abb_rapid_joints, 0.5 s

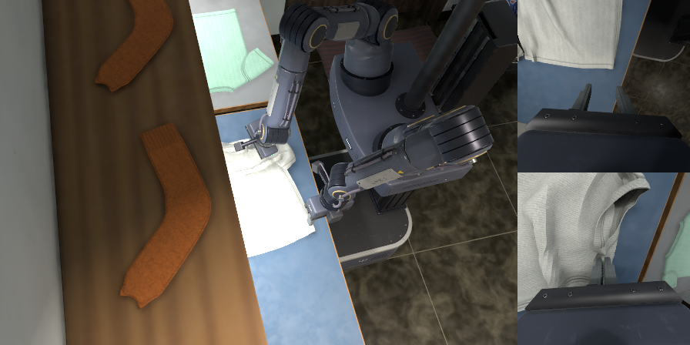R joints -32 70 -8 99 -55 42 63, 428 -67 26, 12 -39 -91, 25 -88 41, 3. L joints 9 19 -2 132 -45 27 -57, 339 264 152, 9 0 -100, -99 -9 -9, 45. Torso joints 578. Base. Camera 714 683 1450, -17 -41 -90, -96 27 7
T_ROB_R: MoveAbsJ [-32.3,69.9,-7.8,99.0,-54.9,42.2,63.1], vmax, fine, tool0;
T_ROB_R: g_MoveTo 3.5;
T_ROB_L: MoveAbsJ [9.2,19.3,-1.5,131.9,-44.7,26.7,-56.5], vmax, fine, tool0;
T_ROB_L: g_MoveTo 44.7;
Set_torso [578.2];
Set_base [0.0,0.0,0.0];

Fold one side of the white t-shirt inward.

T_ROB_R: MoveAbsJ [-19.7,59.9,-2.8,104.8,-51.3,33.4,54.6], vmax, fine, tool0;
T_ROB_R: g_MoveTo 5.5;
